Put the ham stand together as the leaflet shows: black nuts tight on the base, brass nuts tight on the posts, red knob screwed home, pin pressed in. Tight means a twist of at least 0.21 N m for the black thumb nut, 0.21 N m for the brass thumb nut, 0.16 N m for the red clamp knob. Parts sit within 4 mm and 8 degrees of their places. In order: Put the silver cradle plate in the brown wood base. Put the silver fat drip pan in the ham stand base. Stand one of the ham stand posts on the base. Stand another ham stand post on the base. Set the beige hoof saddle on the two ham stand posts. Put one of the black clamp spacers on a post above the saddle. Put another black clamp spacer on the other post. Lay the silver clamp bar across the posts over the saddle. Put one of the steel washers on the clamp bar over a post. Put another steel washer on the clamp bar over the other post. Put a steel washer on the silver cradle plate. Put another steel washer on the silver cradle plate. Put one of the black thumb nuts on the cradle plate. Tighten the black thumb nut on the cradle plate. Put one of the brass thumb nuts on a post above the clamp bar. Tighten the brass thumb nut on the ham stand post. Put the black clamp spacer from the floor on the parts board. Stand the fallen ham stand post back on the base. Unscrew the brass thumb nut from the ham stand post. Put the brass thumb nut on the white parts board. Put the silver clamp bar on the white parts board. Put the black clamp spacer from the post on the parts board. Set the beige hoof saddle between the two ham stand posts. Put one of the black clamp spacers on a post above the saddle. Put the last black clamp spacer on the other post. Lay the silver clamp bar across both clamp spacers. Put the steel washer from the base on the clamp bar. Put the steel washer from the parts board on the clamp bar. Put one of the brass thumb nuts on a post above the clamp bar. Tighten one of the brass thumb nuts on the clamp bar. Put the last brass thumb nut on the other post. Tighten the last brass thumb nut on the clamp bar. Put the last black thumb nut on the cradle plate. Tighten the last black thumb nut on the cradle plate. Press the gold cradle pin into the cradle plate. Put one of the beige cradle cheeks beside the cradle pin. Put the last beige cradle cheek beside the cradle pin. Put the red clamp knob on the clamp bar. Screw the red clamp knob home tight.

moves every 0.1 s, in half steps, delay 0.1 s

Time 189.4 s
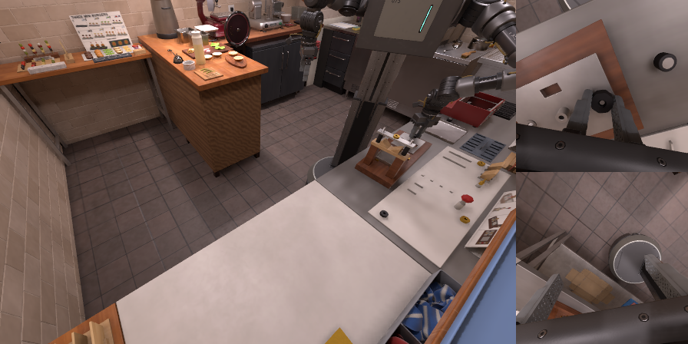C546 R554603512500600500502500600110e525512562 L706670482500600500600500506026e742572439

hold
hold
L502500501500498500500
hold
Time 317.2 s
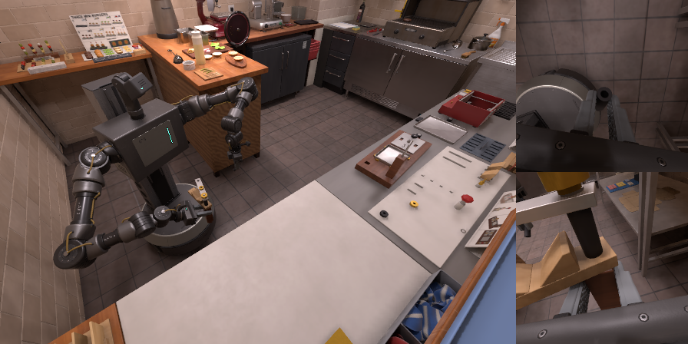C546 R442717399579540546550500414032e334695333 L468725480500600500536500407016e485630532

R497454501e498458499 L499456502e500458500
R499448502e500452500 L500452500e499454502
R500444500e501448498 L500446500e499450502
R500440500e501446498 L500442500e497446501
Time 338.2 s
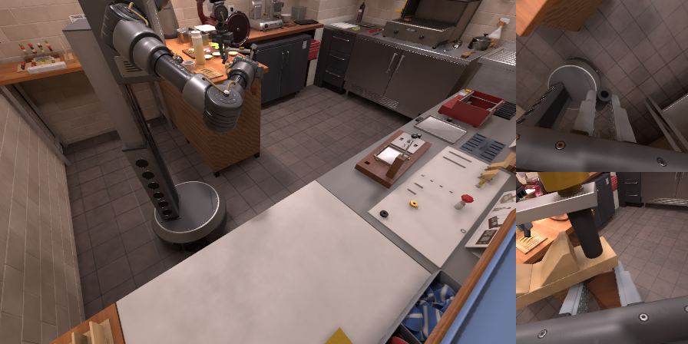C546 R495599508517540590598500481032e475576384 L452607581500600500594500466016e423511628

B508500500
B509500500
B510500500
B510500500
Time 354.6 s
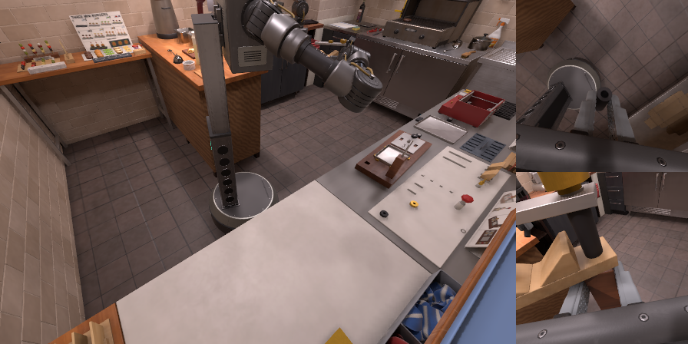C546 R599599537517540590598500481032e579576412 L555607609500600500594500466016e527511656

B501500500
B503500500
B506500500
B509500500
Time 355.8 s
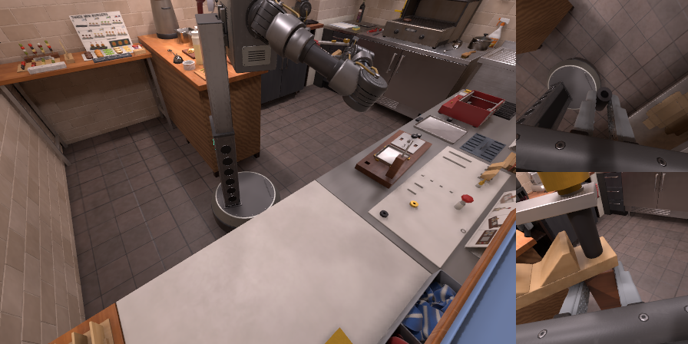C546 R603598538517540590598500481032e583576413 L559606610500600500594500466016e531511658

B503500500
hold
B502500500
B503500500
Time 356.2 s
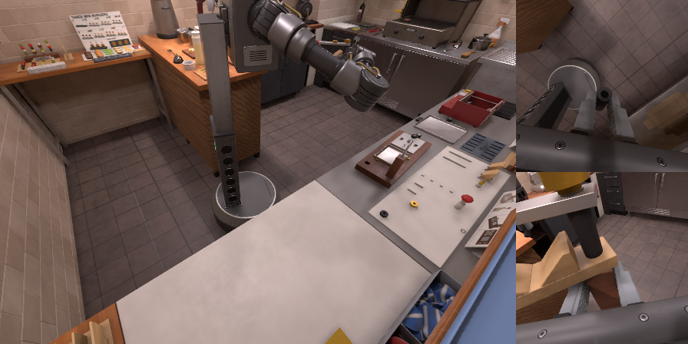C546 R605599538517540590598500481032e584576413 L561607611500600500594500466016e532511658

B504500500
B503500500
B504500500
B504500500
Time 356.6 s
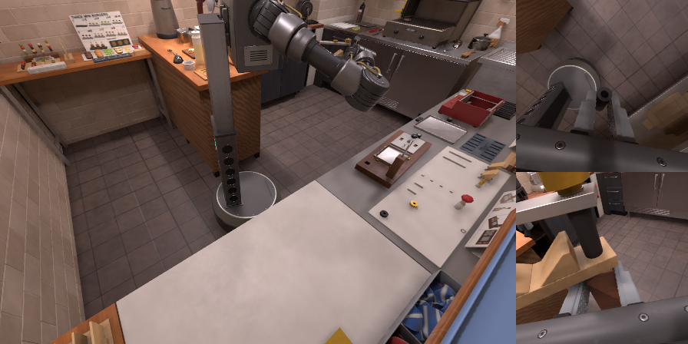C546 R606599538517540590598500481032e585576414 L562607611500600500594500466016e533511658

B504500500
B504500500
B505500500
B505500500
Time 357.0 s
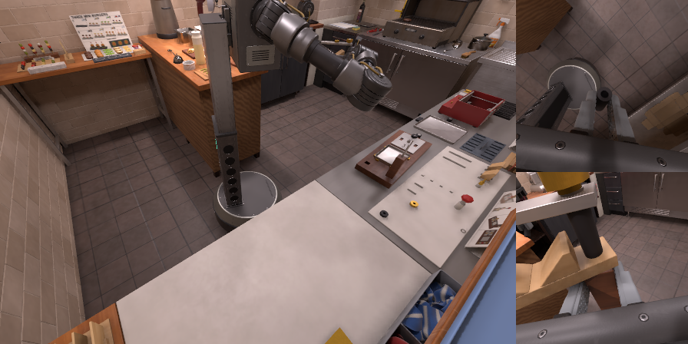C546 R607599539517540590598500481032e587576414 L563607611500600500594500466016e535511659

B505500500
B506500500
B506500500
B506500500
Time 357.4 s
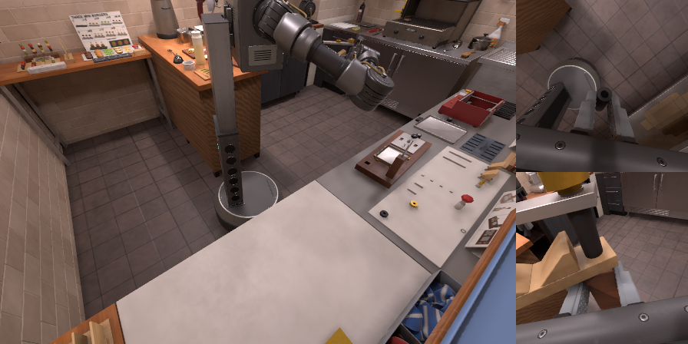C546 R610599540517540590598500481032e589576415 L566607612500600500594500466016e537511659

B505500500
B505500500
B506500500
B506500500
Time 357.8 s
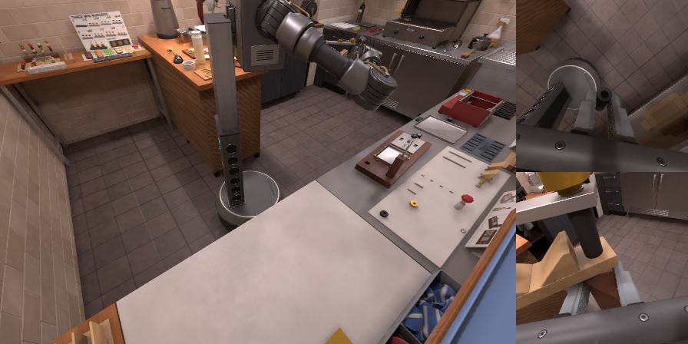C546 R612599540517540590598500481032e591576415 L568607613500600500594500466016e539511660

B506500500
B505500500
B506500500
B505500500
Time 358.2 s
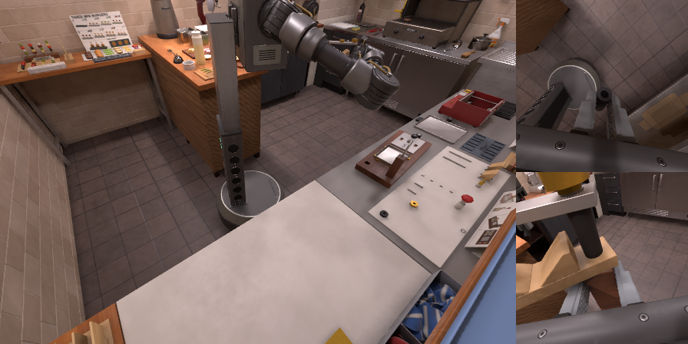C546 R614599541517540590598500481032e594576416 L570607613500600500594500466016e541511660

B505500500
B505500500
B506500500
B505500500
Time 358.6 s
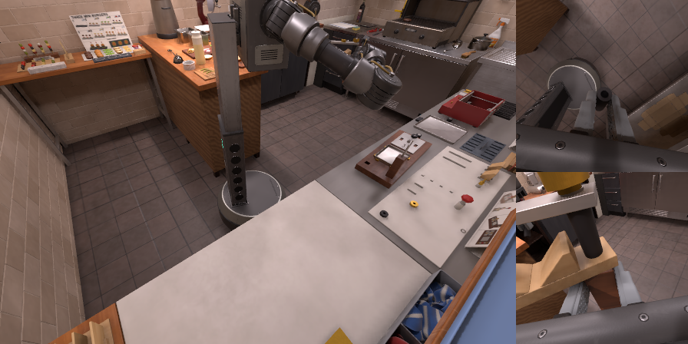C546 R616599541517540590598500481032e596576417 L572607614500600500594500466016e544511661

B504500500
B504500500
B504500500
B504500500
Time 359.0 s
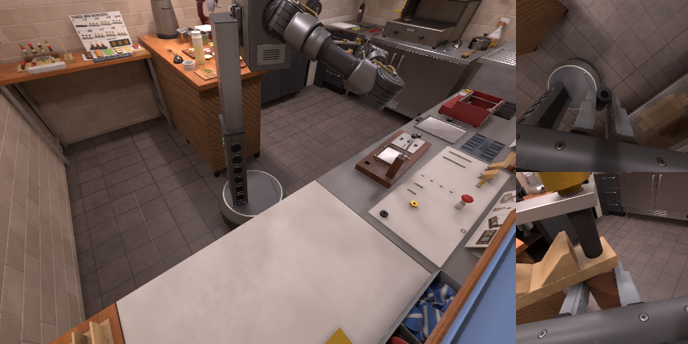C546 R618599542517540590598500481032e597576417 L574607614500600500594500466016e545511661

B504500500
hold
B502500500
B502500500
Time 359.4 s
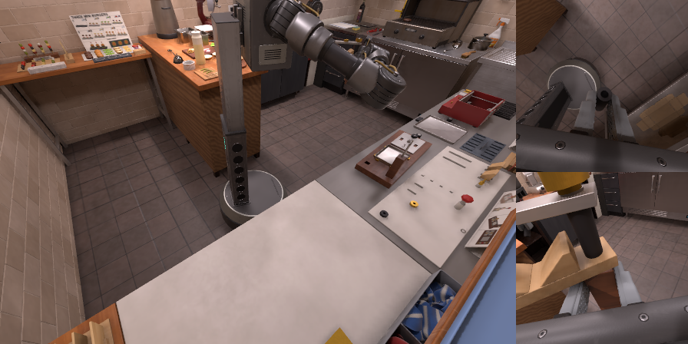C546 R620599542517540590598500481032e599576417 L576607615500600500594500466016e547511662

B503500500
hold
hold
B501500500
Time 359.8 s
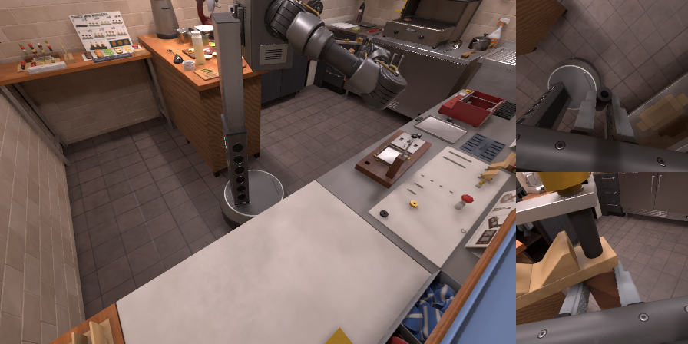C546 R620599542517540590598500481032e600576418 L576607615500600500594500466016e548511662

hold
hold
B501500500
B502500500
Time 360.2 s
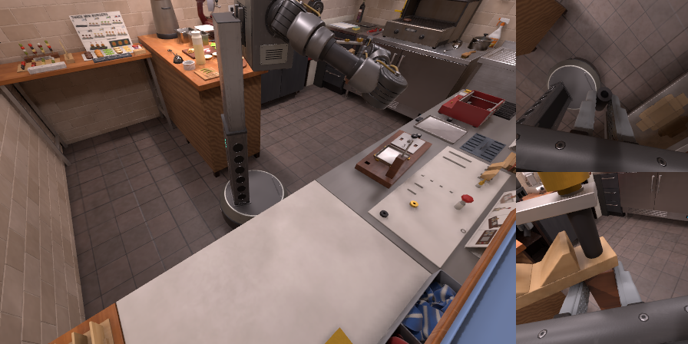C546 R621599543517540590598500481032e600576418 L577607615500600500594500466016e548511662

B503500500
B504500500
B505500500
B506500500
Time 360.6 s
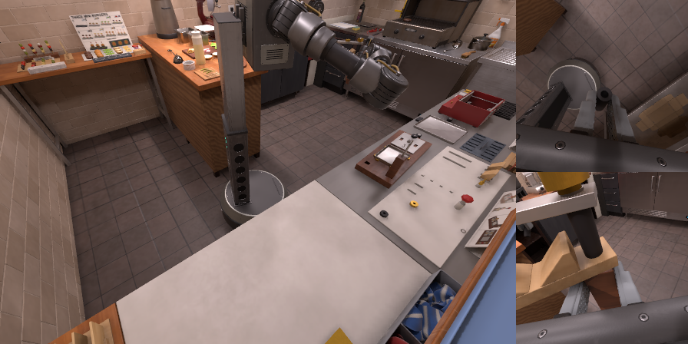C546 R622599543517540590598500481032e601576418 L578607615500600500594500466016e549511662

B507500500
B508500500
B509500500
B510500500
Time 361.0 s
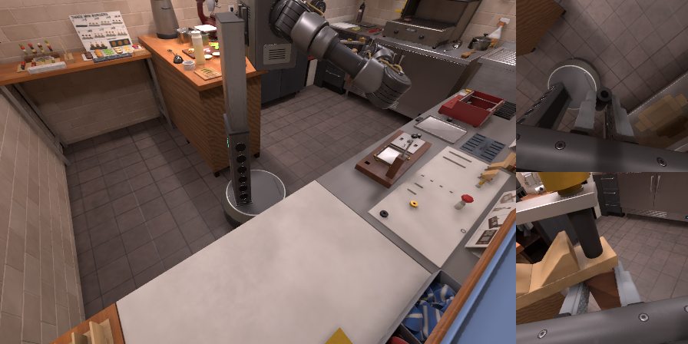C546 R624599544517540590598500481032e604576419 L580607616500600500594500466016e552511663

B510500500
B510500500
B511500500
B511500500
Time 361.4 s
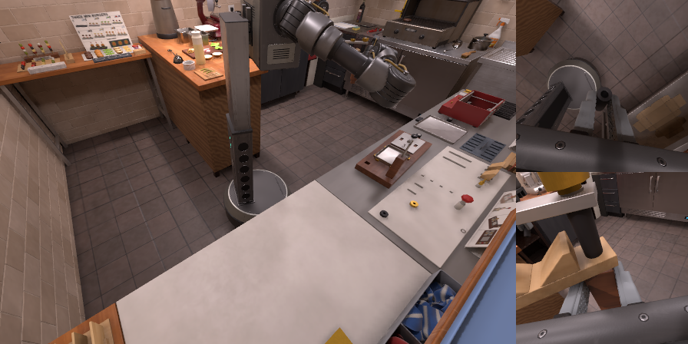C546 R628599545517540590598500481032e608576420 L584607617500600500594500466016e556511664

B511500500
B511500500
B511500500
B511500500
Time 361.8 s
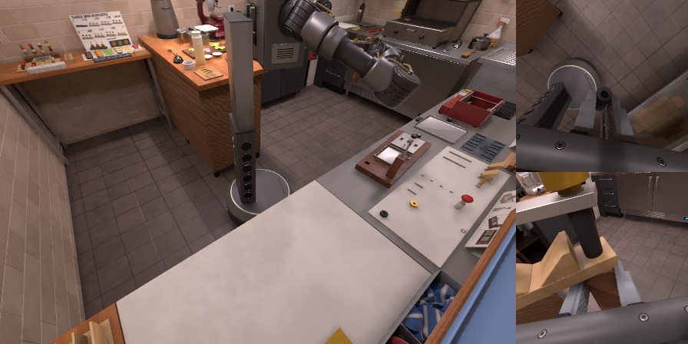C546 R633599546517540590598500481032e612576421 L589607618500600500594500466016e560511665

B511500501
B510500501
B509500500
B508500500
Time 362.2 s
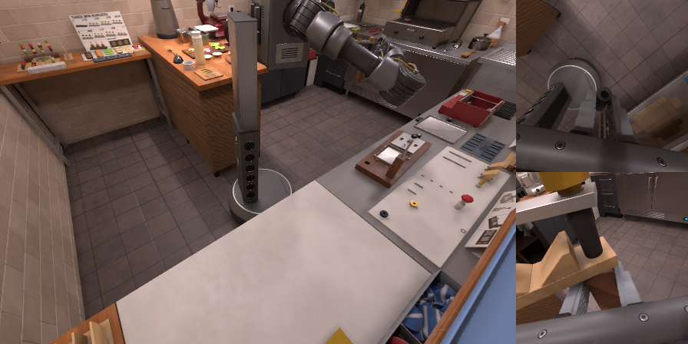C546 R637599547517540590598500482032e617576422 L593607620500600500594500466016e564511667

B507500500
B507500500
B506500500
B505500500
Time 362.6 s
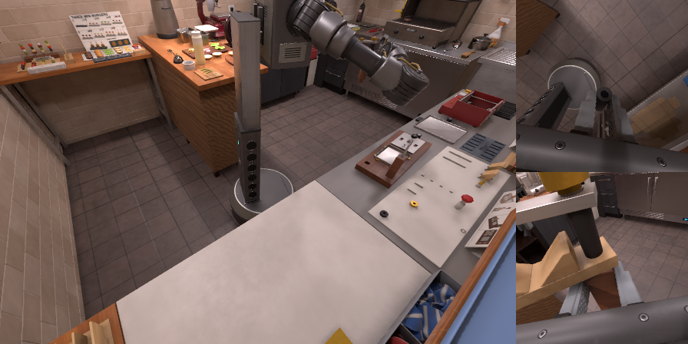C546 R640599548517540590598500482032e620576423 L596607621500600500594500466016e567511668

B503500500
B502500500
hold
hold
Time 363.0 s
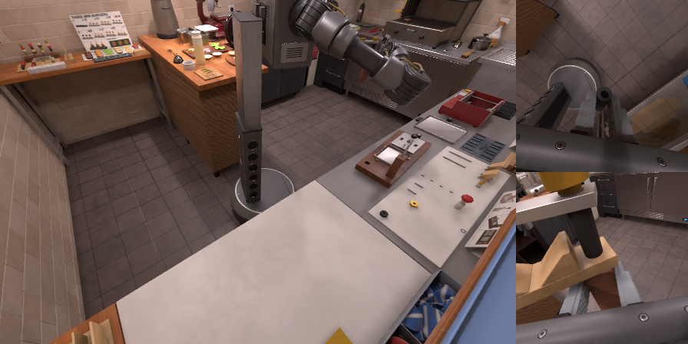C546 R642599549517540590598500482032e621576424 L598607621500600500594500466016e569511668

B501500500
hold
B502500500
hold
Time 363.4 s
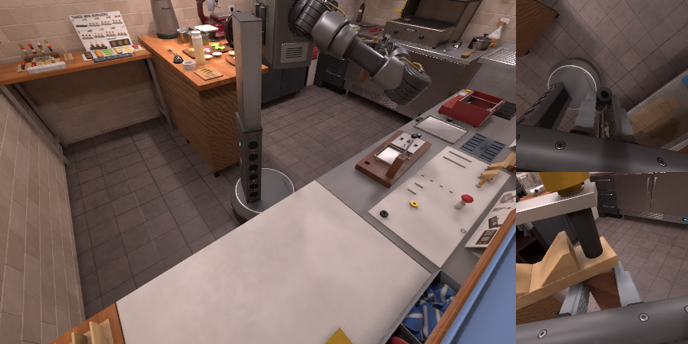C546 R642599549517540590598500482032e622576424 L598607621500600500594500466016e569511668

B502500500
B503500500
B504500500
B504500500
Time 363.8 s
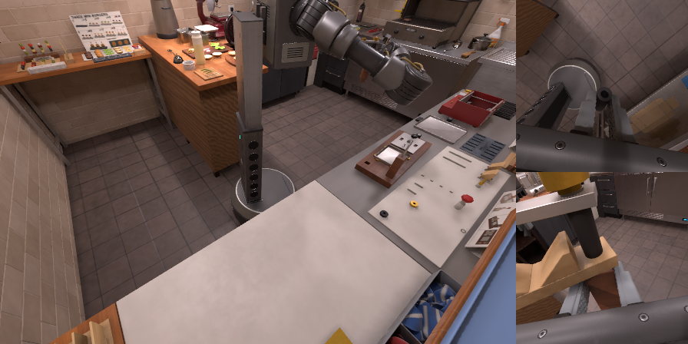C546 R643599549517540590598500482032e623576424 L599607621500600500594500466016e570511668

B504500500
B505500500
B506500500
B506500500
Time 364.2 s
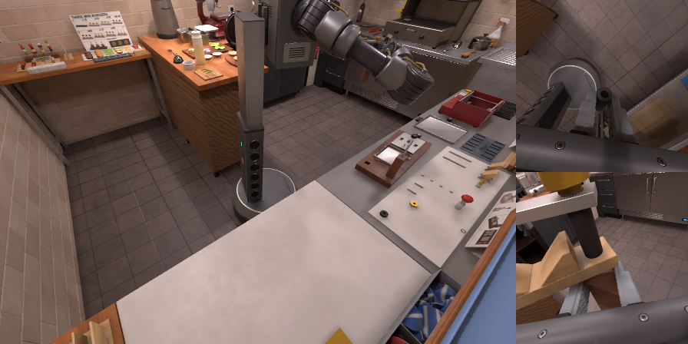C546 R645599549517540590598500482032e624576425 L601607622500600500594500466016e572511669

B506500500
B506500500
B507500500
B508500500
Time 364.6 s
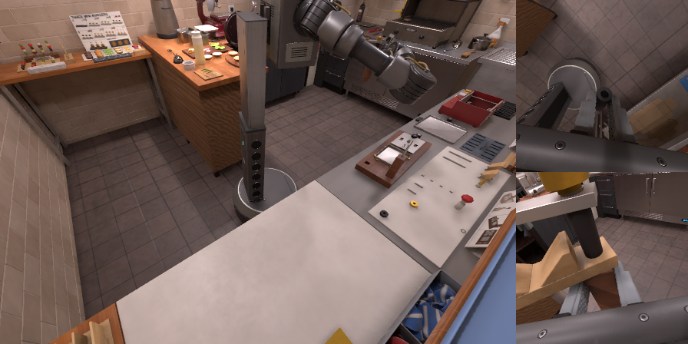C546 R647599550517540590598500482032e627576425 L603607622500600500594500466016e574511669

B508500500
B509500500
B509500500
B509500500
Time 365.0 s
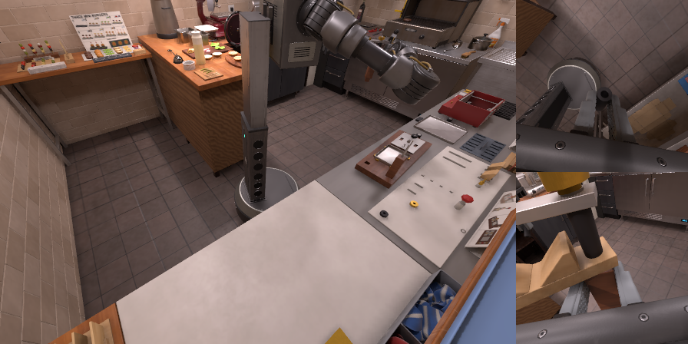C546 R650599551517540590598500482032e630576426 L606607623500600500594500466016e577511670

B510500500
B510500500
B511500500
B511500500
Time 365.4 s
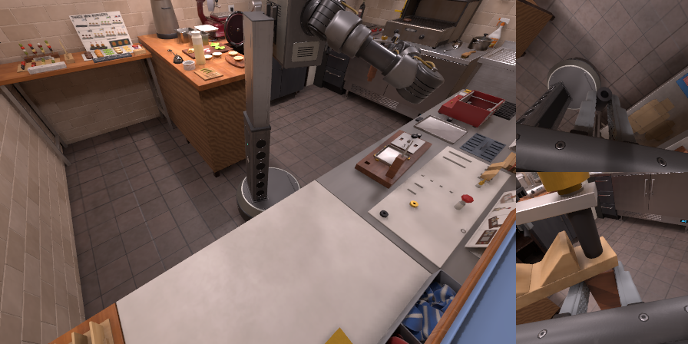C546 R654599552517540590598500482032e634576427 L610607624500600500594500466016e581511671

B512500500
B512500500
B512500500
B512500500
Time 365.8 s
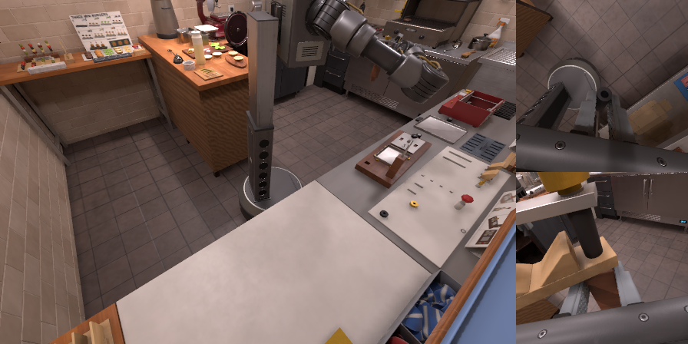C546 R659599553517540590598500482032e638576428 L615607626500600500594500466016e586511673

B513500500
B513500500
B514500500
B514500500
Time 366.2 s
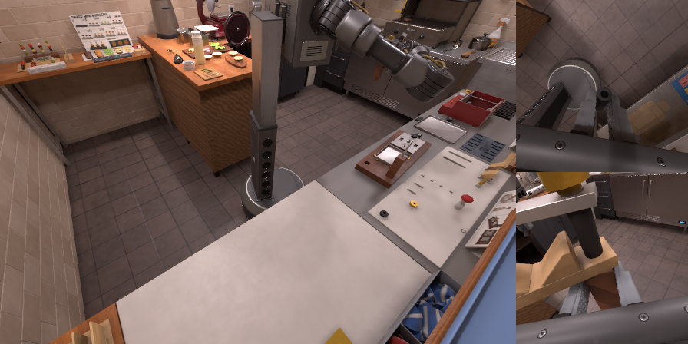C546 R664599555517540590598500482032e644576430 L620607627500600500594500466016e591511674

B514500500
B514500500
B515500500
B516500500
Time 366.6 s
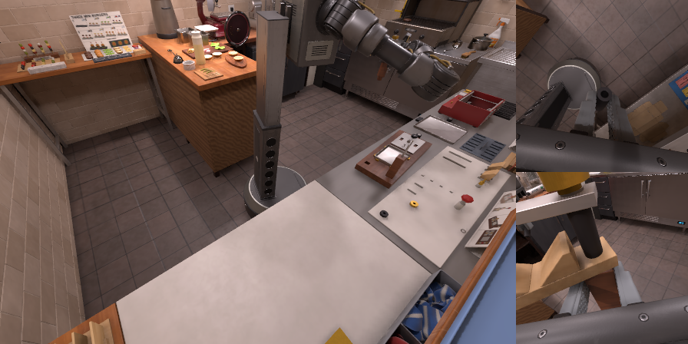C546 R670599556517540590598500482032e649576431 L625607629500600500594500466016e597511676

B516500500
B516500500
B516500500
B516500500
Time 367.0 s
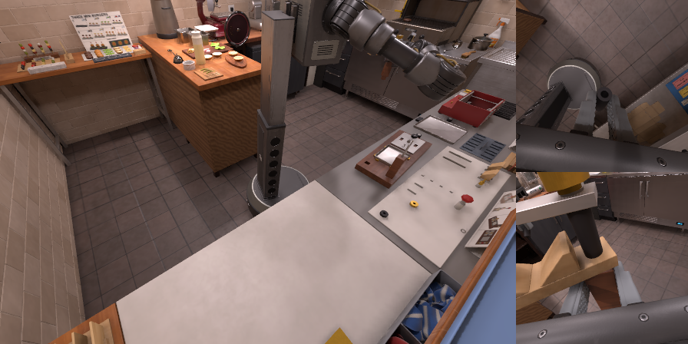C546 R676599558517540590598500482032e656576433 L632607630500600500594500466016e603511677

B516500500
B517500500
B517500500
B517500500
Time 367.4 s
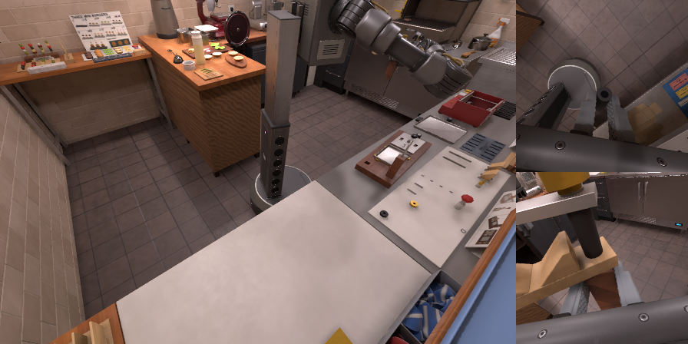C546 R682599560517540590598500482032e662576435 L638607632500600500594500466016e610511679

B517500500
B517500500
B518500500
B518500500
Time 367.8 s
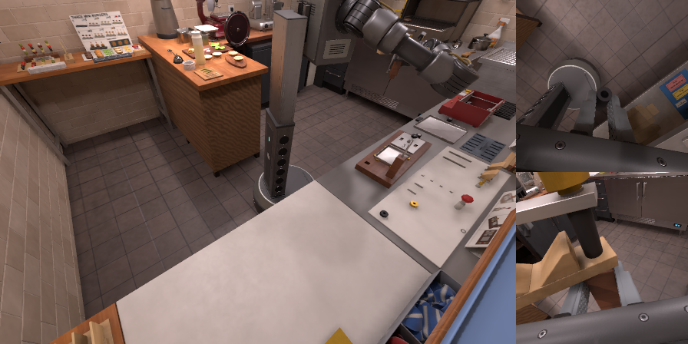C546 R689599562517540590598500482032e669576437 L645607634500600500594500466016e616511681

B518500500
B518500500
B518500500
B519500500
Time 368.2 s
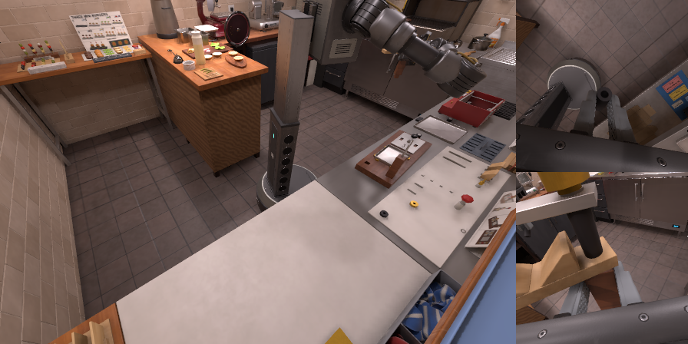C546 R697599564517540590598500482032e676576439 L653607636500600500594500466016e624511683

B519500500
B519500500
B518500500
B518500500
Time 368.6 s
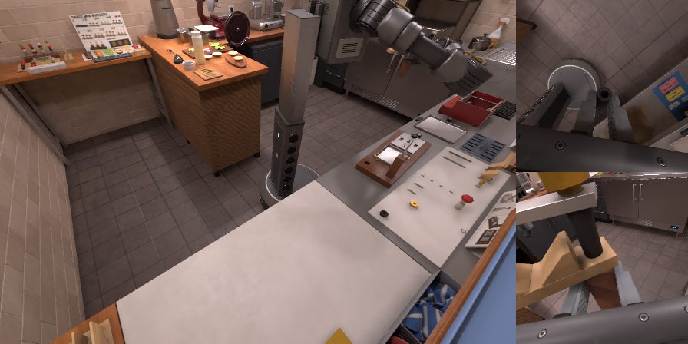C546 R704599566517540590598500482032e684576441 L660607638500600500594500466016e631511685

B519500500
B519500500
B519500500
B518500500
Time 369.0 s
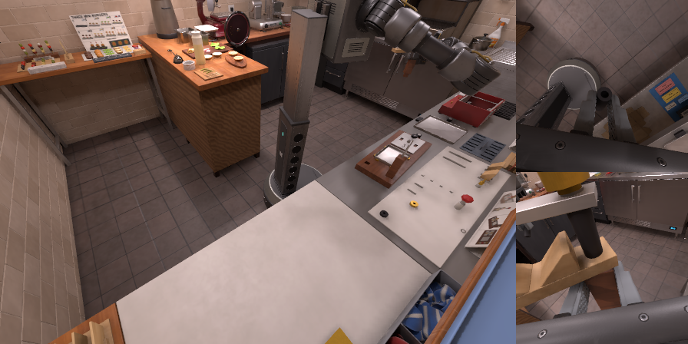C546 R712599568517540590598500482032e691576443 L667607640500600500594500466016e639511687

B519500500
B519500500
B519500500
B519500500
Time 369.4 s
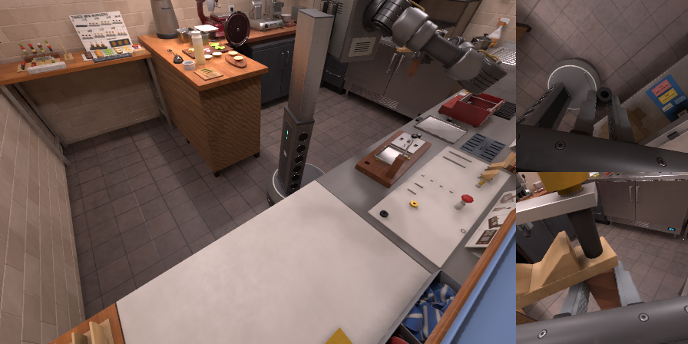C546 R719599570517540590598500482032e699576445 L675607642500600500594500466016e646511689

B519500500
B518500500
B518500500
B519500500
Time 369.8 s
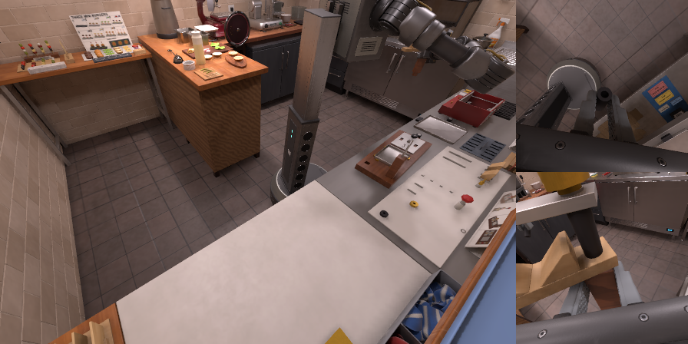C546 R727599572517540590598500482032e706576447 L683607644500600500594500466016e654511691

B519500500
B518500500
B518500500
B518500500
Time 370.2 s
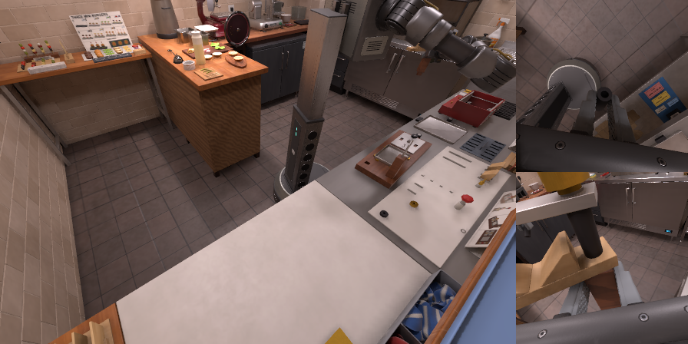C546 R734599574517540590598500482032e714576449 L690607646500600500594500466016e661511693

B518500500
B518500500
B517500500
B517500500
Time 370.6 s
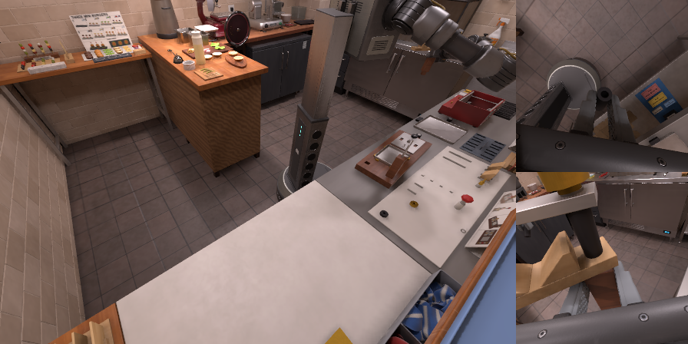C546 R741599576517540590598500482032e721576451 L697607648500600500594500466016e669511695

B517500500
B517500500
B517500500
B517500500
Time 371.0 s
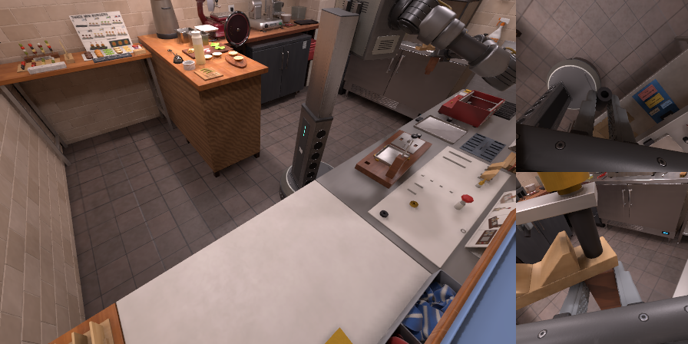C546 R748599578517540590598500482032e728576453 L704607650500600500594500466016e675511697

B516500500
B515500500
B516500500
B516500500
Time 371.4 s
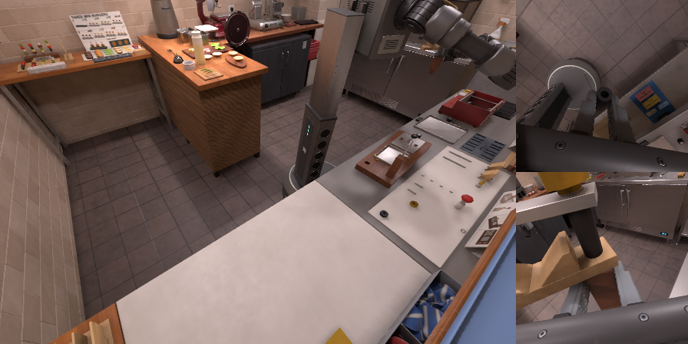C546 R755599580517540590598500482032e734576455 L711607652500600500594500466016e682511699

B515500500
B514500500
B514500500
B515500500
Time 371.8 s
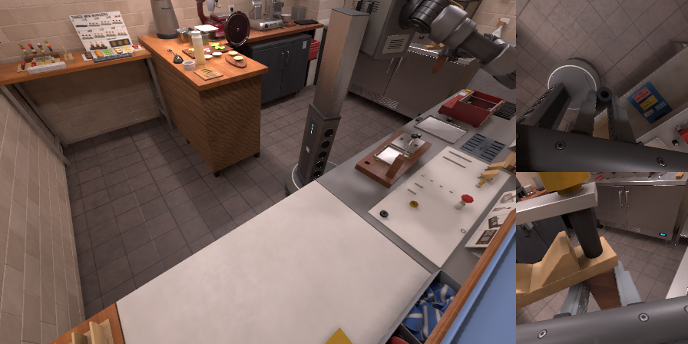C546 R761599581517540590598500482032e741576456 L717607654500600500594500466016e688511701

B514500500
B513500500
B513500500
B513500500
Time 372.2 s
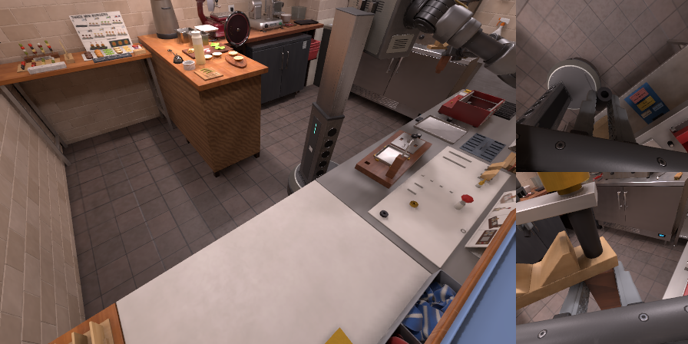C546 R767599583517540590598500482032e746576458 L722607655500600500594500466016e694511702

B513500500
B512500500
B512500500
B511500500
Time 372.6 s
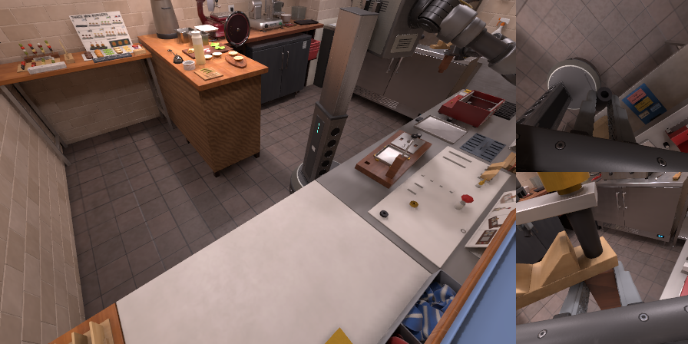C546 R772599584517540590598500482032e751576459 L728607657500600500594500466016e699511704

B511500500
B511500500
B510500500
B510500500
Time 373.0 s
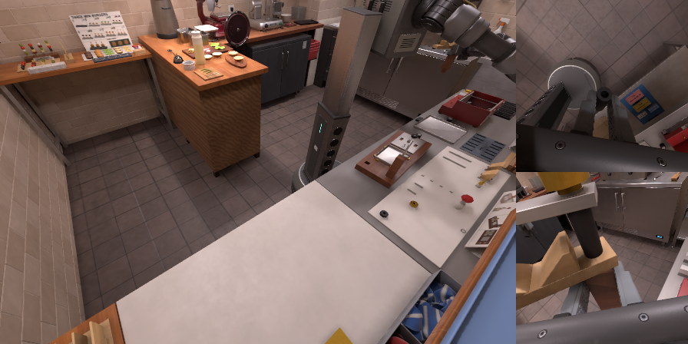C546 R776599586517540590598500482032e756576461 L732607658500600500594500466016e703511705

B509500500
B509500500
B508500500
B508500500
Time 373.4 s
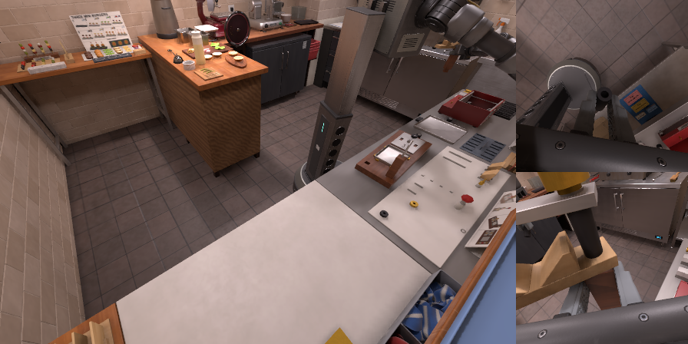C546 R780599587517540590598500482032e760576462 L736607659500600500594500466016e707511706

B507500500
B507500500
B507500500
B507500500
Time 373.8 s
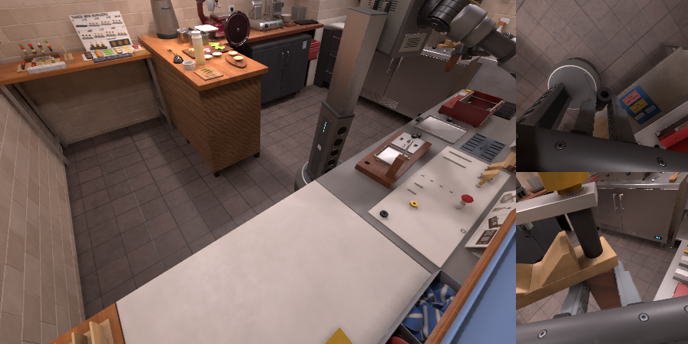C546 R783599587517540590598500482032e763576463 L739607660500600500594500466016e710511707

B506500500
B505500500
B504500500
B504500500
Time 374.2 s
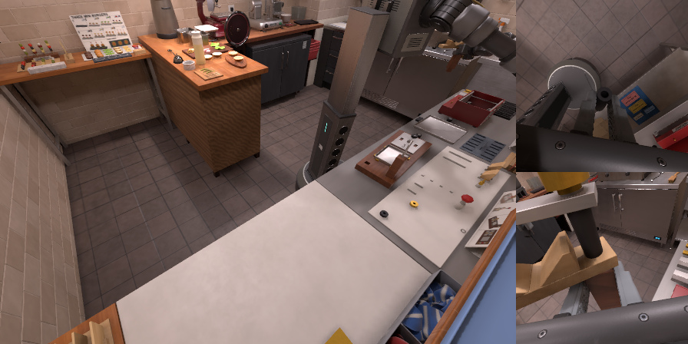C546 R785599588517540590598500482032e765576463 L741607661500600500594500466016e713511708

B504500500
B504500500
hold
B502500500
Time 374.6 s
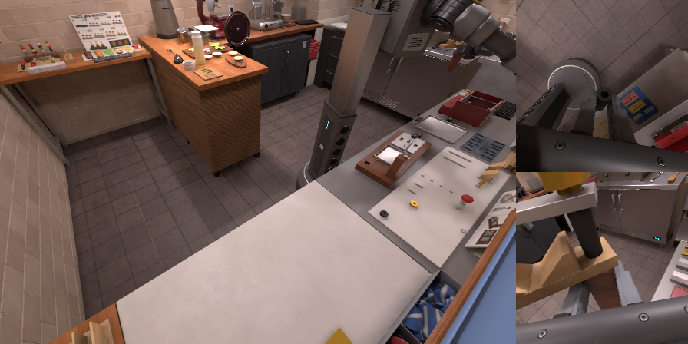C546 R787599588517540590598500482032e767576464 L743607661500600500594500466016e714511708

B502500500
hold
hold
B501500500
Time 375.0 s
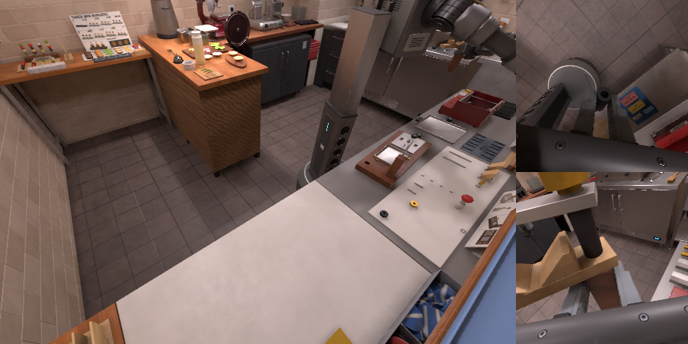C546 R788599589517540590598500482032e767576464 L743607661500600500594500466016e715511708

B501500492
B500500476
L501500498 B499500457
R499498493 L500498494 B500500445
